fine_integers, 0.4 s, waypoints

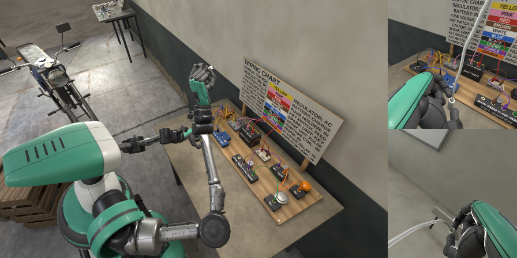R 576 -59 627, 87 17 47, -49 41 77, 1, tips 19 34 107, 19 55 107, 6 45 63, -10 43 56, -22 42 50. L 546 -27 198, 39 -56 -73, -82 -57 0, 12, tips 18 -28 106, 18 -66 108, 6 -43 74, -10 -40 66, -21 -40 59. Base. Camera 159 -554 984, 38 59 -72, 79 -61 -8
57589,-5871,62658,4789,10439,11096,146,1861,3374,10700,1877,5531,10695,644,4508,6265,-1017,4337,5560,-2220,4165,5038,54598,-2713,19827,23453,-12219,9261,1186,1782,-2784,10593,1763,-6604,10757,620,-4334,7392,-1012,-4011,6573,-2106,-3953,5916,0,0,0

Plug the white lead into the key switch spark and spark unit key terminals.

57597,-5880,62661,4790,10443,11093,59,1937,4330,10231,1982,4901,10382,644,4506,6274,-1046,4269,5585,-2187,4166,5026,54670,-2625,19877,23456,-12218,9261,430,1682,-3284,10593,1763,-6104,10757,620,-4342,7410,-1020,-4000,6544,-2073,-3958,5924,-1,6,0
